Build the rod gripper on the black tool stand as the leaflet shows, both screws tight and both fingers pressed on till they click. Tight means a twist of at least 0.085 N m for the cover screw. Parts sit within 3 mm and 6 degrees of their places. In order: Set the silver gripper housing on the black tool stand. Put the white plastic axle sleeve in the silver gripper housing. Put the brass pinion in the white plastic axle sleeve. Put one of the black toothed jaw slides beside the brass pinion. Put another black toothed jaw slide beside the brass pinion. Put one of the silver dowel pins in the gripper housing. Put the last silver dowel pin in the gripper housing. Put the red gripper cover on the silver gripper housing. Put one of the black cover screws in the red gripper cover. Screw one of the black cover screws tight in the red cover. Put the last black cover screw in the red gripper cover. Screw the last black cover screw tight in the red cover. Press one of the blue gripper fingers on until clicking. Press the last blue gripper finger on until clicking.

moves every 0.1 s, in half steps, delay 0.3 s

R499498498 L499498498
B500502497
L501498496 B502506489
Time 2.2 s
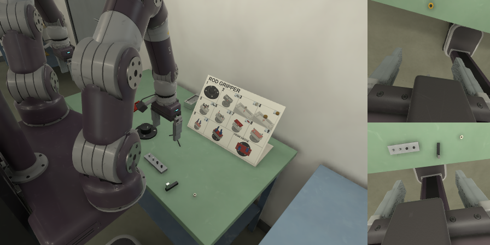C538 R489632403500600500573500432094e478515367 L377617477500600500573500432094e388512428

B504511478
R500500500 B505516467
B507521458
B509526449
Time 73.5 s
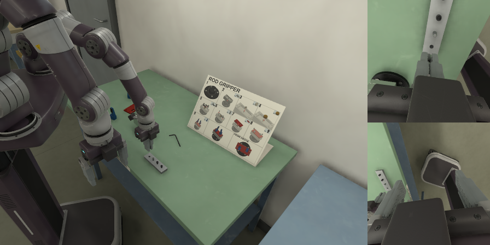C538 R450631354500600500431500427094e417512365 L466682435501600500428500431007e429569446

L488452588
L489458584
L490484571
L492510554
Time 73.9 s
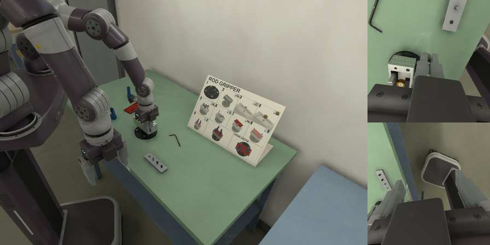C538 R450631354500600500431500427094e417512365 L464670452501600499428500430007e427556456

L494522533502500499500
L497522513
L497512503
hold
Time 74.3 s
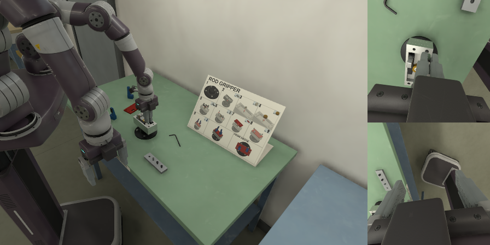C538 R450631354500600500431500427094e417512365 L463669466500600499428500430007e426552466

L498498501
hold
hold
hold
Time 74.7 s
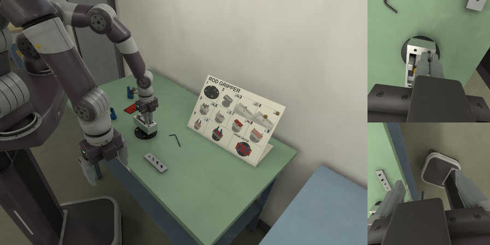C538 R450631354500600500431500427094e417512365 L463671467501600500428501431007e427554467

L498502499
L499504498
L500506500
L498508501
L496510501
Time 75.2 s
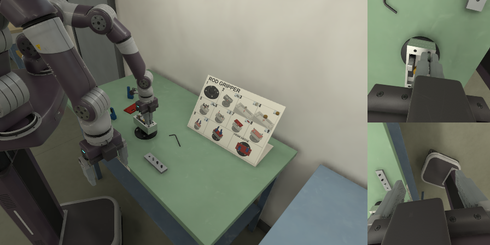C538 R450631354500600500431500427094e417512365 L463672466501600500428500430007e427555467

L496512501
L499514502
L497518503
L499516502
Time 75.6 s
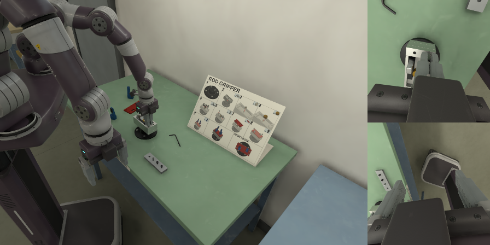C538 R450631354500600500431500427094e417512365 L463674466501600500428501430007e428556467

L498506501
hold
hold
hold
